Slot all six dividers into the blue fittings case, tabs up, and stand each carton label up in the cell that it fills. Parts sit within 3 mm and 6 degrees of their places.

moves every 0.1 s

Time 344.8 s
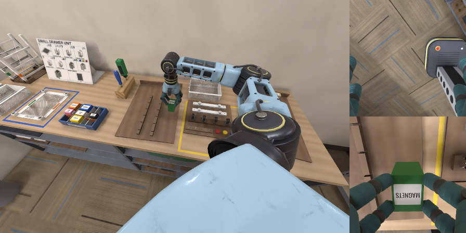C553 R499617364500600500598500481031t519476630i519524631m481524631r481476631e570564336 L370564220500600500574500567112t519566631i519434631m481434631r481566631e404532155 E459553

hold
hold
R501500500
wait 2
R501499499
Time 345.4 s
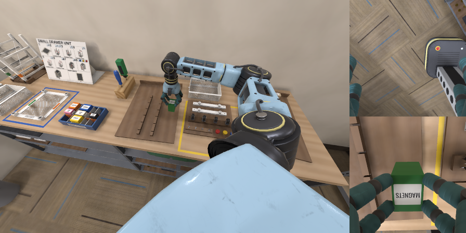C553 R499617364500600500598500481031t519476630i519524631m481524631r481476631e571564336 L370564220500600500574500567112t519566631i519434631m481434631r481566631e404532155 E459553

B505504500
B513511500
B521519501
B529526501
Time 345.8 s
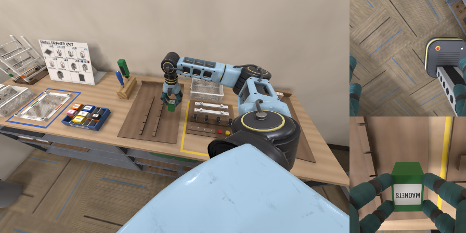C553 R498617364500600500598500481031t519476630i519524631m481524631r481476631e566564336 L370564220500600500574500567112t519566631i519434631m481434631r481566631e400532156 E458553

B537532501
B543537502
B546540502
B548542502
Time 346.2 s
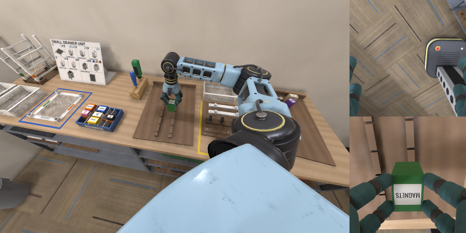C553 R499617364500600500598500481031t519476630i519524631m481524631r481476631e567564336 L370564220500600500574500567112t519566631i519434631m481434631r481566631e400531156 E459553

B549543501
B549542501
B546540502
B541536502
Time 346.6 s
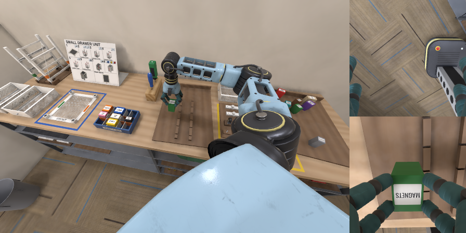C553 R499617364500600500598500481031t519476630i519524631m481524631r481476631e571564336 L370564220500600500574500567112t519566631i519434631m481434631r481566631e405532155 E459553

B535531501
B528525501
B520518501
B511509500
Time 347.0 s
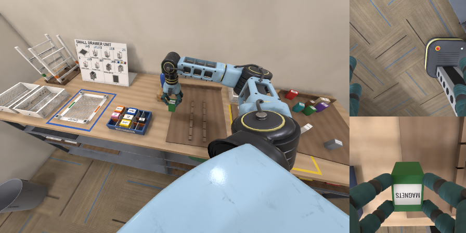C553 R500617364500600500598500481031t519476630i519524631m481524631r481476631e571564336 L371565220501600500574499567112t519566631i519434631m481434631r481566631e404532155 E459553

hold
hold
Rt500514496m500476491
hold
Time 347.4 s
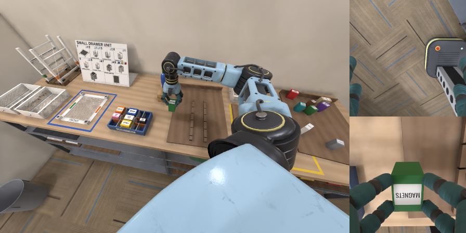C553 R499617364500600500598500481031t519476630i519524631m481523631r481476631e570564336 L370564220500600500574500567112t519566631i519434631m481434631r481566631e403532155 E459553

hold
hold
hold
hold
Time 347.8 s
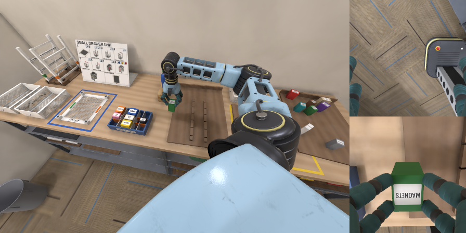C553 R499617364500600500598500481031t519476630i519524631m481523631r481476631e571564336 L370564220500600500574500567112t519566631i519434631m481434631r481566631e404532155 E459553

hold
hold
hold
R490499499
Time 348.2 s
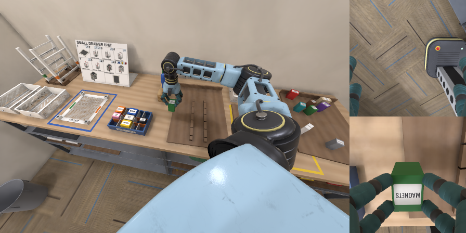C553 R499617364500600500598500481031t519476630i519524631m481523631r481476631e571564336 L370564220500600500574500567112t519566631i519434631m481434631r481566631e404532155 E459553

R479498498
R460498496
R446499495
R434500494500501500500
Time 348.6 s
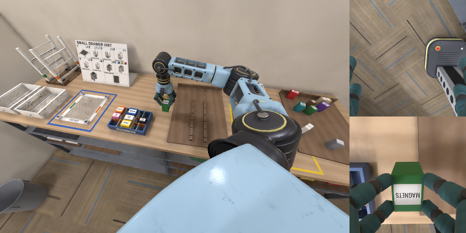C553 R488617363500600500598500481031t519476630i519524631m481523631r481476631e560567339 L370564220500600500574500567112t519566631i519434631m481434631r481566631e404532155 E459553

R429502494
R431507494
R438514494
R456519495
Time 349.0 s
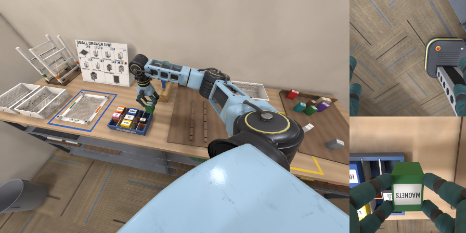C553 R465619361501600499598499480031t519476630i519524631m481523631r481476631e538570339 L370564220500600500574500567112t519566631i519434631m481434631r481566631e404532155 E459553

R475520497
R490515499
hold
hold
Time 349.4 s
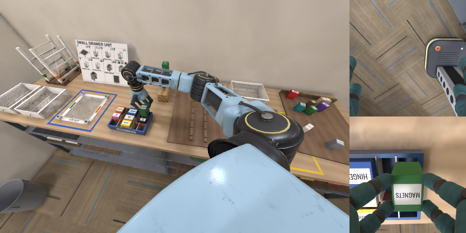C553 R458625361501600500598499480031t519476630i519524631m481523631r481476631e531572337 L370564220500600500574500567112t519566631i519434631m481434631r481566631e404532155 E459553

hold
hold
hold
R502501499
R503504499
